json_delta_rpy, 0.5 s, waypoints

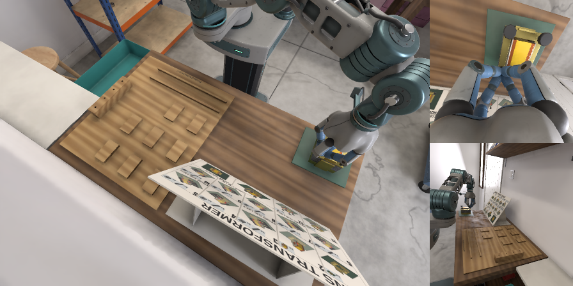R 409 488 99, 0 0 -100, 54 84 0, 4, tips 0 -12 154, 11 0 155, 0 11 154, -11 0 154. Base. Camera 758 335 617, -37 -21 -91, -51 86 1

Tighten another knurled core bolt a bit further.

{"arm": {"position": {"x": 0.0, "y": 0.1, "z": -4.1}, "rotation": {"roll": 0.0, "pitch": 0.0, "yaw": -0.9}, "grip": 0.13, "thumb": {"thumb_x": 0.0, "thumb_y": -10.1, "thumb_z": 3.4}, "index": {"index_x": 9.6, "index_y": 0.0, "index_z": 2.4}, "middle": {"middle_x": 0.0, "middle_y": 10.5, "middle_z": 3.4}, "ring": {"ring_x": -10.6, "ring_y": 0.0, "ring_z": 3.4}}, "base": {"forward": -0.1, "left": 0.1, "turn_left": 0.0}}
